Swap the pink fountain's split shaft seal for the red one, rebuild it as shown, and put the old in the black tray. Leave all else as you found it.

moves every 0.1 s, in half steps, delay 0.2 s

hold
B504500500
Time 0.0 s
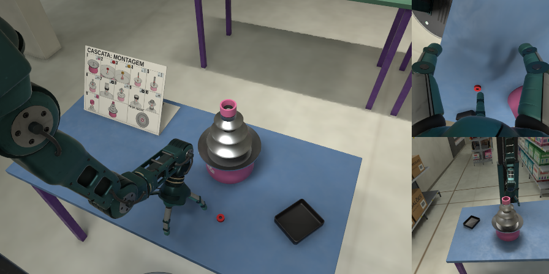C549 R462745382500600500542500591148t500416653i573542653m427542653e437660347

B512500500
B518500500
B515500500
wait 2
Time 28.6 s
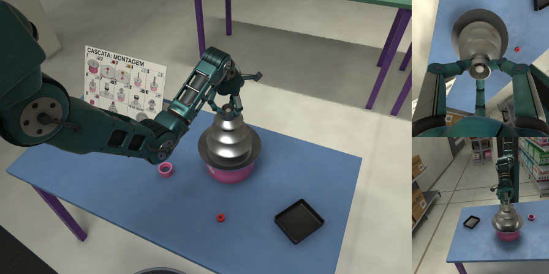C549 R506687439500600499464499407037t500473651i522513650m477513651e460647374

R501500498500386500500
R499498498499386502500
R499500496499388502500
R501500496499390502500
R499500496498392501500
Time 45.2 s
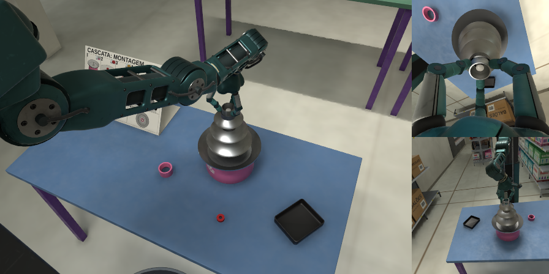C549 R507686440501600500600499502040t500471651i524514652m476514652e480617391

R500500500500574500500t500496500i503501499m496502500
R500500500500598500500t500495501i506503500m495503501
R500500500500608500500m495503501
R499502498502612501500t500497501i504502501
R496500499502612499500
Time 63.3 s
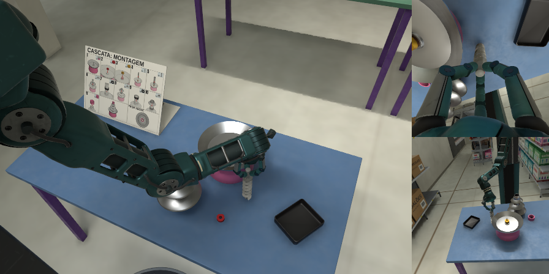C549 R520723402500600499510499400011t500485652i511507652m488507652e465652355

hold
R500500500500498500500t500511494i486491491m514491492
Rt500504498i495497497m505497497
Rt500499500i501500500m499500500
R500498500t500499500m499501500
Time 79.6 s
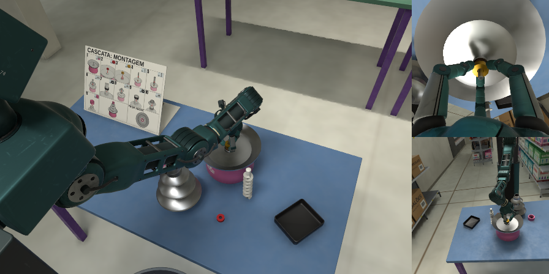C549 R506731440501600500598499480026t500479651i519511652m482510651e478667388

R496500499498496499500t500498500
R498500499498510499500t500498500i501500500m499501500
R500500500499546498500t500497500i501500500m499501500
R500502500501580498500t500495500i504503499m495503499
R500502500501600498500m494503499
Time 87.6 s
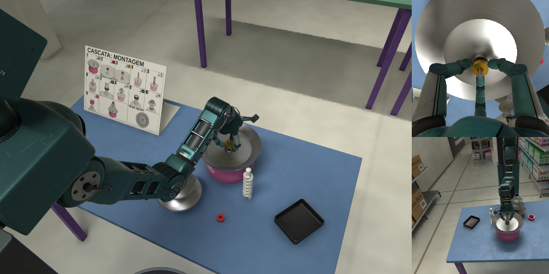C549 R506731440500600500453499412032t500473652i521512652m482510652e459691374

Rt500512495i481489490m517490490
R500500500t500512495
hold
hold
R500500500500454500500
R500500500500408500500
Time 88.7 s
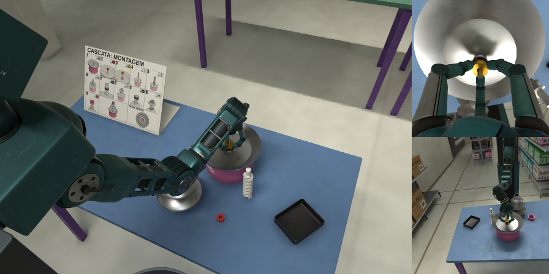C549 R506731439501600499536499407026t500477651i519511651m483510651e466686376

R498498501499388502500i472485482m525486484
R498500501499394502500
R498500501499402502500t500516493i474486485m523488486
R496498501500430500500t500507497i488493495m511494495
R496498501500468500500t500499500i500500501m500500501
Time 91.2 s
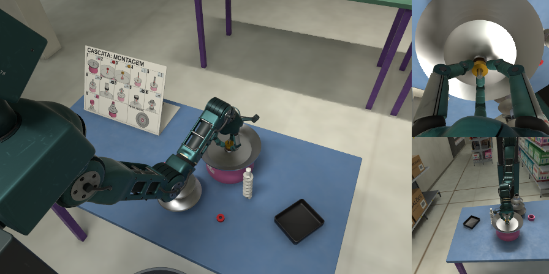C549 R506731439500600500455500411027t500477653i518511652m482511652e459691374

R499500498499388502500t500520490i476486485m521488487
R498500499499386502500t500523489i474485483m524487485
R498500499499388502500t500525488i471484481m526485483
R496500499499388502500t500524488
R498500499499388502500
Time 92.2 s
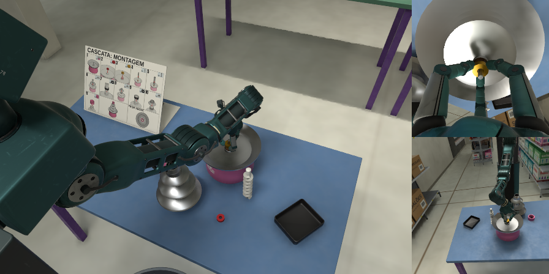C549 R506731440501600500599499485026t500479652i518511652m482510651e478668388

Rt500498500
R498500499500506500500t500498500i501500500m499501500
R500500500500538500500t500497500i500500499m499501500
R500500500500574500500t500494500i504502499m495503500
R501500498500596500500i505503499m494503500
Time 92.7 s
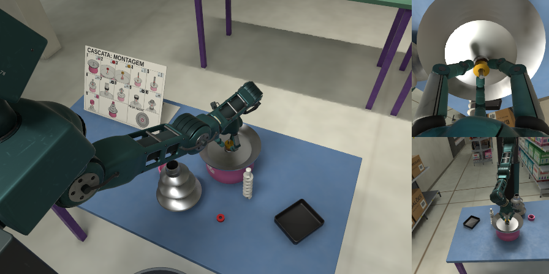C549 R506730440501600500600499498032t500476652i522512653m480512652e479661392

R501500498500606500500i505503499
R500500500500612500500i503502500m498501500
R498500501500614500500t500499500i501500500
R498502501501612498500
R498502501501612498500i501500500
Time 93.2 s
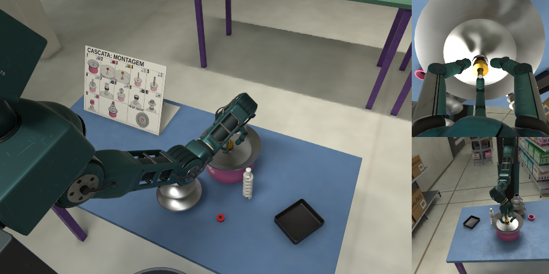C549 R506731439500600499558499419043t500471652i527515652m474515652e472680380

R498500499502612499500t500506500i496498500m505497500
R498500499500612500500t500510500i491495500m509495500
R500500500500582500500
R499500502501538498500t500499500i497498500m504498500
Rt500502499
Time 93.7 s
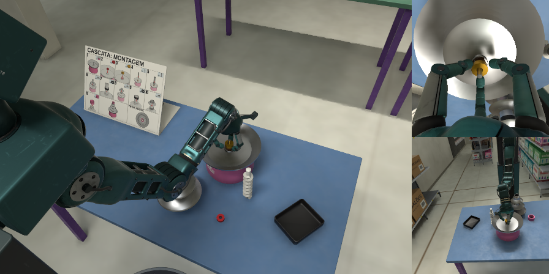C549 R506731439499600499462499408033t500475653i522513652m480512652e460690374

Rt500511495i488493494m512493494
Rt500520491i479488488m520488488
R500500500500472500500t500522490i476486486m524486485
R501498498500428500500
R501498498500398500500t500521490i476486486
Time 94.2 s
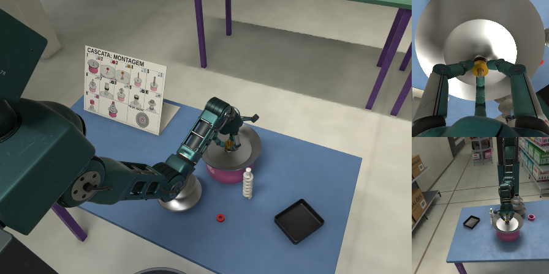C549 R506731440500600499456499410027t500477652i519511651m483510652e459691374

R501498498500388500500t500522489i475485484m524486484
R500498500499386502500t500523488i474484483m526485483
R500498500499386502500
R500498500499388502500
R500498500500388500500
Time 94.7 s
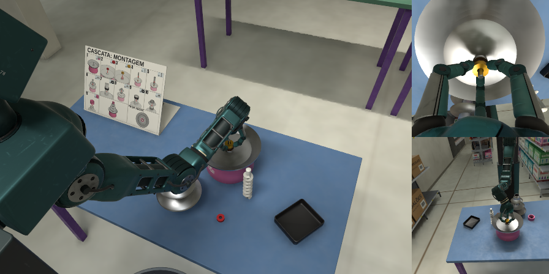C549 R506731439501600499547499412026t500478652i519511651m483510651e468685377

R500498500500392500500
R499500502500398500500
R498498501499416502500t500514494i483490491m516490491
R498498501499454502500t500502499i497498499m503498499
Rt500499500i501500500m499500500
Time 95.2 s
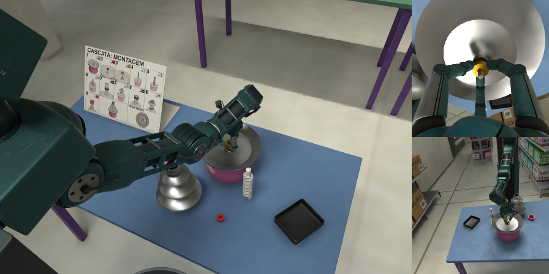C549 R506731439501600500599499490026t500478652i519511651m483510651e478667388

R498498501500498500500t500498500m499501500
R498500501501514498500t500498500i501501500m499501500
R499500502501552498500t500497500i501501500m499501500
R500502500500584500500t500496500i504502500m495503499
R501500498500602500500t500496500m494503499
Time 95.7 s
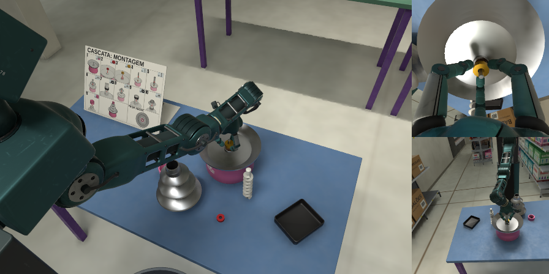C549 R506730440501600500600499494032t500476652i522512652m480512652e479661391

R501500498500610500500t500497500m494503500
R498500499500614500500m497502501
R498500499500612500500t500499501
R498500499502612501500
R498500499501612498500t500502500i499499500m502499500
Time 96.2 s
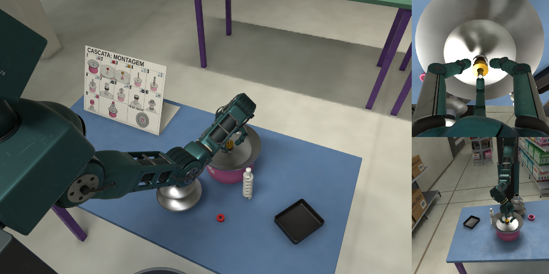C549 R506730440500600499551499414042t500471652i525514652m474515652e471681379

R498502499501612498500t500505500i494496501m507496500
R498500499501604498500t500506500i492495501m509495500
R499500502500564500500t500505500i496498500m504497500
R499500502500524500500t500500499i496497500m505497500
Rt500505497i493496496m506497497
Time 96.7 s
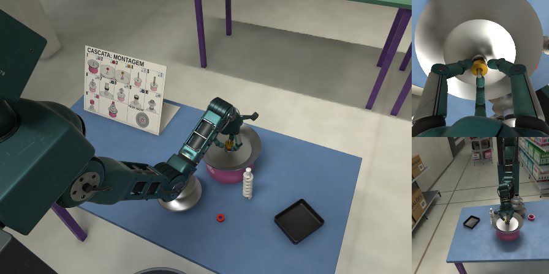C549 R506730439500600500457499409032t500475653i520512653m480512653e460691374

Rt500514494i481489490m517490491
R500500500500492500500t500518493i478487487m520488488
R500500500500454500500i479488488
R500500500498412499500
R500500500500392500500i478487487m520489488
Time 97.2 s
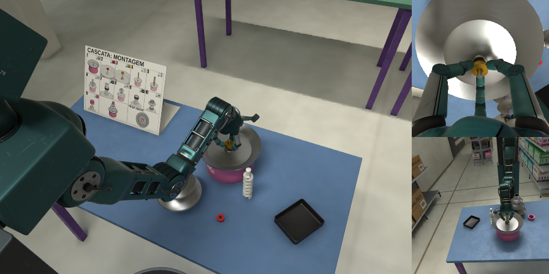C549 R506730439500600499459499409027t500477652i518511652m482510652e459691374

R500500500499388502500t500519491i475486485m523487486
R500500500500388500500t500521490i473484483m525486484
R498500499500388500500t500522489i472484481m526485482
R498500499499388502500
R498500499499390502500
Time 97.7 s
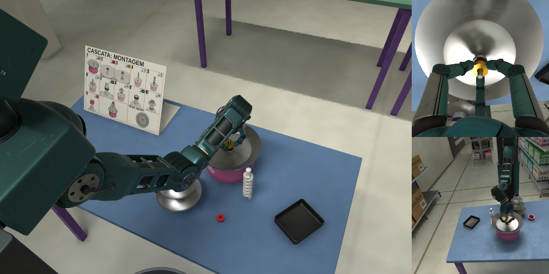C549 R506730439501600499554498416026t500478652i518511652m482510651e469684377

R498500499499394502500
R498500501500400500500t500519491i474485483m524487485
R496500499500430500500t500509496i487493494m512494494
R496500499498470501500t500499500i500500501m501500500
R496500499498492499500i501500500m499500500
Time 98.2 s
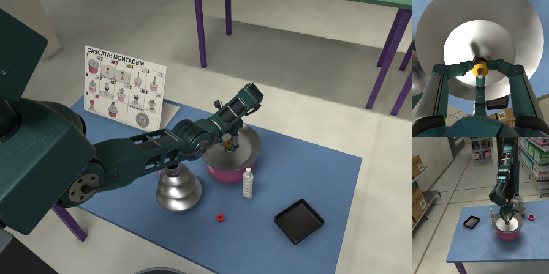C549 R507730440501600501600499496026t500478651i518511652m482510651e479665389

Rt500498500i501500500m499501500
R498502501500530500500t500498500i501500499m499501499
R499502502498570499500t500496500i501501499m497501499
R502502501498594499500t500496501i505503499m495503500
R501500498501606498500t500496501m494503501
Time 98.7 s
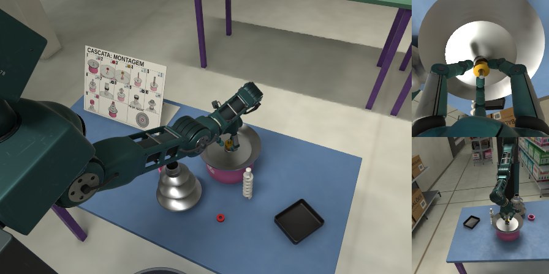C549 R506730440500600500599500488033t500475652i522512653m479512652e479663391

R501500498502612499500m496502501
R498500499502612501500t500498500i501501500
R498500499500612500500
R498500499500612500500
R500502500501612498500t500505500i497498500m504498500
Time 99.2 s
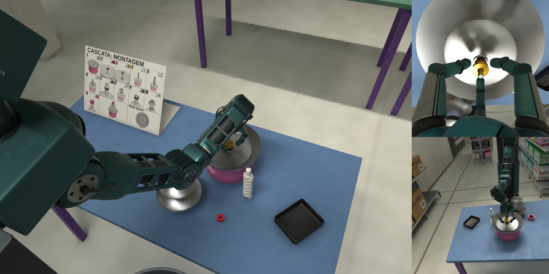C549 R506730440500600499544499410043t500471652i526515652m474515652e470682378

R500502500501614498500t500510500i492495500m509495500
R500500500501592498500t500502499i497498499m503498499
R499500502500548500500t500509496i488493495m512493495
R498500499500514500500t500516492i481489489m519489489
Rt500519491i477487487m523487486
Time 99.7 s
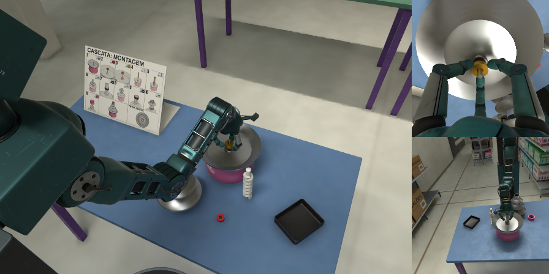C549 R506730440500600500455500411032t500475652i521512652m480512652e460691374

Rt500517492i480488488m520488488
R499498498498484499500t500517492i479488488
R498500499498452499500m521488488
R500500500500428500500t500519490i477487486m522487486
R500498500500420500500
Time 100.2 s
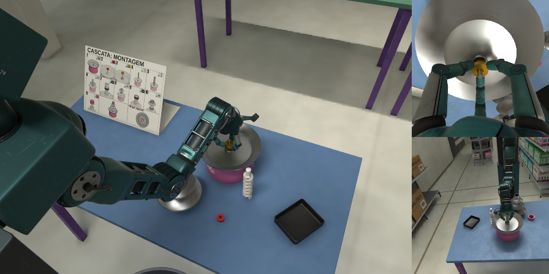C549 R506731440500600499461499408026t500478651i519511650m482510650e459691374

R500500500499420502500
R500500500499420502500
R500498500502434501500
R500494500502464501500
R501490498
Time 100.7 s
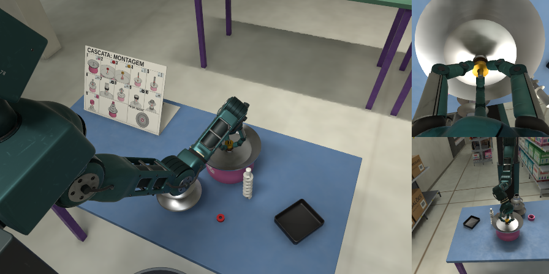C549 R506731440501600499532499405026t500478650i519511650m482510650e466686376

R499490498
R498492499
R500496500
hold
hold
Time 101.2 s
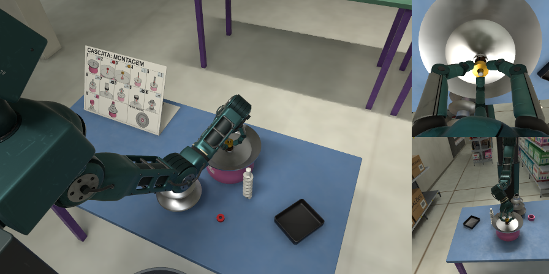C549 R506729439500600500541499409026t500478650i519511650m482510650e468685377

hold
R500492500500492500500
R500486500500480500500
R500478500500472500500
R501474498500466500500
R501472498500462500500
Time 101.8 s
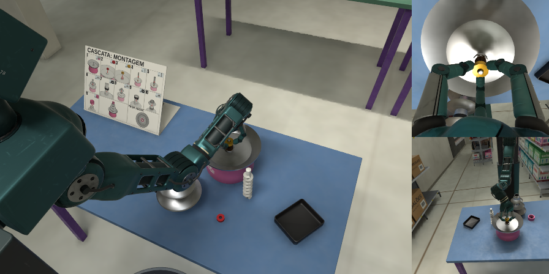C549 R506727439500600500547499412026t500478650i519511650m482510650e469683378

R498474499500462500500
R496476505500466500500
R489480509498470501500
R475488522498482501500
R462500530
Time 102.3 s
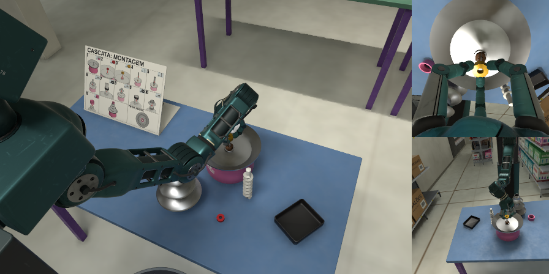C549 R506721440501600500573499432026t500478650i519511650m482510650e473678381

R467516527
R478534518
R489550509
R498558501
R502550501
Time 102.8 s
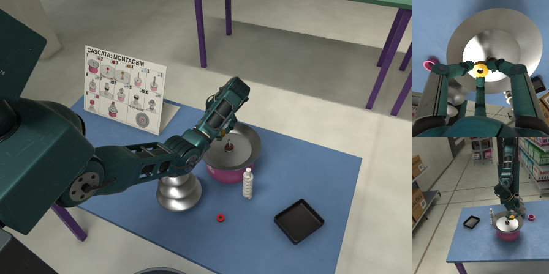C549 R499723446500600499578499438026t500478650i519511650m482510650e471676386

R500536500
R498524499502500499500
R498520499
R500510500
hold
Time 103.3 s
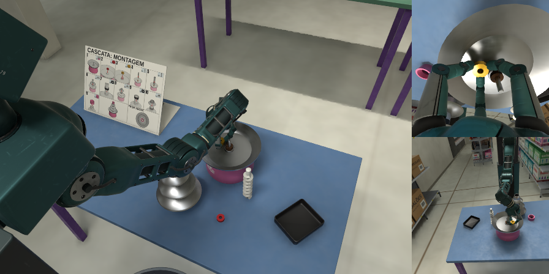C549 R498735446500600499578499438026t500478650i519511650m482510650e470678385

Rt500518491i476486485m523487485
hold
R500504500t500514494i482489490m518490490
Rt500505498i493496497m506496497
R500502500t500499500i501500500m499500500
Rt500499500
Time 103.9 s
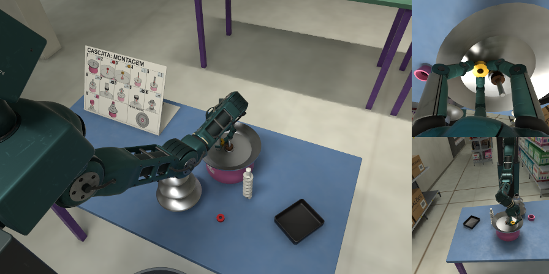C549 R498736446500600500578500438026t500478650i519511650m482510650e469678384

Rt500498500i501501500m499501500
R498494501t500498500i502501500m498501500
R498482501t500496500i503502500m497502500
R499472502500506500500
R498470501500514500500i502501500m496502500
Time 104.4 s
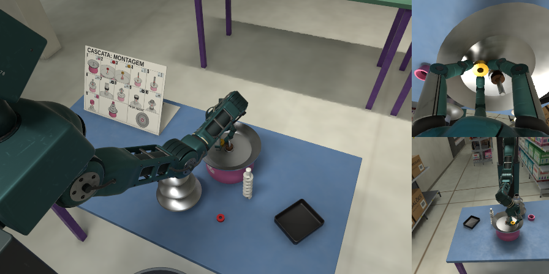C549 R498735446501600500578499438032t500475651i521512651m480512651e469678384

R498468501500522500500t500497501i503502501m496502501
R498466499500530500500m496502501
R498466499500534500500t500497502i503502502
R499464498500536500500t500500501i500500501m500500501
R501466496500536500500t500501500i497498500m503498500
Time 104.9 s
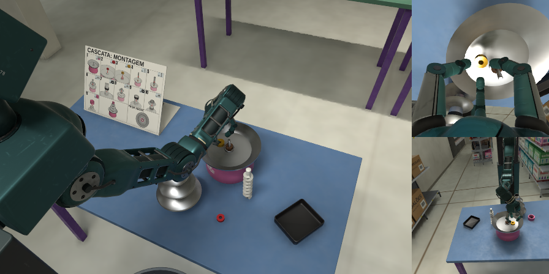C549 R498727446501600500567499426041t500471651i525514651m475514651e468680383

R506472495500536500500t500510497i487492495m513493496
R511482493500536500500t500502500i497498500m502499500
R516490490500538500500t500499501i503501501m497502501
R519494487498538499500t500495502
R521496486500536500500
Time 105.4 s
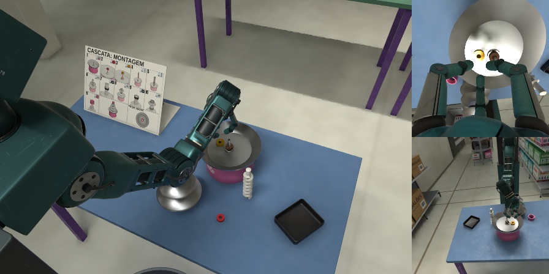C549 R499719445500600500536500407029t500475651i519511651m481511650e466683381

R522498484500536500500
R522500484500536500500
R517506486500532500500
R512510489500528500500
R506512494498522499500
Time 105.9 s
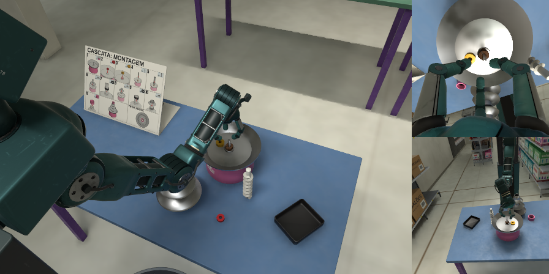C549 R505719441500600500502500400041t500471652i525514652m475514652e465686378

R503510497499514498500
R502506501
hold
hold
hold
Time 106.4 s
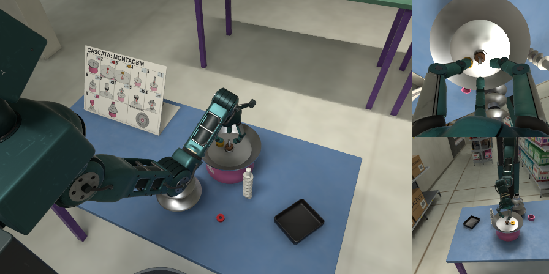C549 R506721440500600499488499401041t500471652i525514652m475514652e464688376

R500510500
R501520502
R501534502
R502542501
R500542500
R500534500
